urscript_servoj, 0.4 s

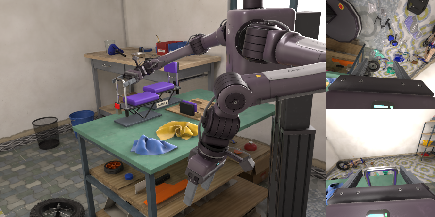R joints 59 61 -80 39 -2 64 -110, 657 -492 246, 70 67 -24, 69 -73 0, 110. L joints 99 126 -108 123 -69 -1 52, 274 463 181, 26 -14 -95, 56 83 3, 74. Torso joints 756. Base. Camera 296 1130 630, 8 -95 -32, -100 -6 -5
servoj([1.0276, 1.0626, -1.3933, 0.6838, -0.0291, 1.1184, -1.9269]) # right
rq_move(1) # right
servoj([1.7315, 2.1910, -1.8883, 2.1473, -1.2036, -0.0203, 0.9049]) # left
rq_move(84) # left
set_torso([0.756])
set_base([0.000, 0.000, 0.0000])

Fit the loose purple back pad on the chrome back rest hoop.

servoj([0.9779, 1.2242, -1.3465, 0.8352, -0.0262, 1.0869, -1.8874]) # right
servoj([1.7313, 2.1927, -1.8876, 2.1483, -1.2038, -0.0202, 0.9043]) # left
set_base([0.000, 0.000, 0.0001])
